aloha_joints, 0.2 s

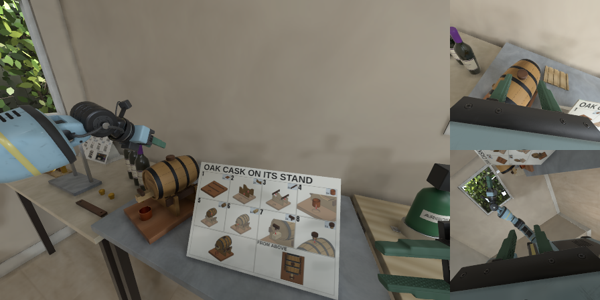R joints -31 83 65 132 -18 45 38, 370 -232 265, 20 97 -16, -37 -7 -93, 37. L joints 133 40 -88 72 -98 50 20, 759 250 316, 78 -28 -55, -30 -95 5, 54. Torso joints 390. Base. Camera 214 0 494, 94 0 -34, 0 -100 0
[2.316, 0.703, -1.527, 1.260, -1.703, 0.871, 0.357, 0.49, -0.546, 1.447, 1.134, 2.298, -0.322, 0.790, 0.670, 0.33, 0.390, 0.000, 0.000, 0.000]

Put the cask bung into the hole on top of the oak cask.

done
